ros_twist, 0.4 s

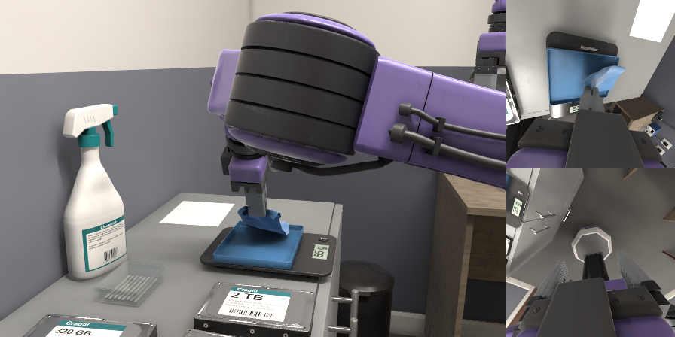R 356 -40 258, 0 0 -100, 0 -100 0, 94. L 556 303 98, 31 -30 -90, 63 -64 44, 3. Camera -69 699 337, 83 -51 -23, -53 -85 0

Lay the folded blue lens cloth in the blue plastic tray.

right_twist: {linear: {x: 0.000, y: 0.000, z: 0.000}, angular: {x: 0.00, y: 0.00, z: 0.00}}
right_gripper: {position: 0.094}
left_twist: {linear: {x: -0.042, y: 0.041, z: -0.062}, angular: {x: -0.18, y: -0.17, z: 0.00}}
left_gripper: {position: 0.003}
